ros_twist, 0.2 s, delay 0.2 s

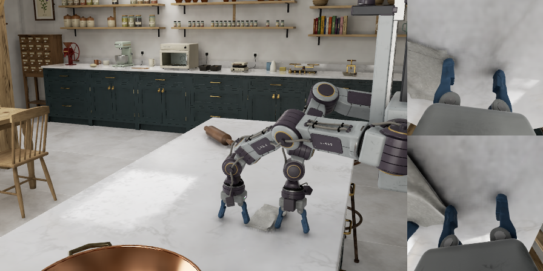R 315 43 935, -3 9 -100, -100 0 3, 72. L 500 57 935, 2 -9 -100, 100 1 2, 72. Base. Camera -6 1250 1524, 44 -86 -24, -89 -46 0

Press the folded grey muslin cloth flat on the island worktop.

right_twist: {linear: {x: 0.000, y: 0.000, z: 0.000}, angular: {x: 0.00, y: 0.00, z: 0.00}}
right_gripper: {position: 0.072}
left_twist: {linear: {x: -0.010, y: 0.005, z: 0.001}, angular: {x: 0.00, y: 0.00, z: 0.07}}
left_gripper: {position: 0.072}
cmd_vel: {linear: {x: 0.000, y: 0.000}, angular: {z: 0.00}}
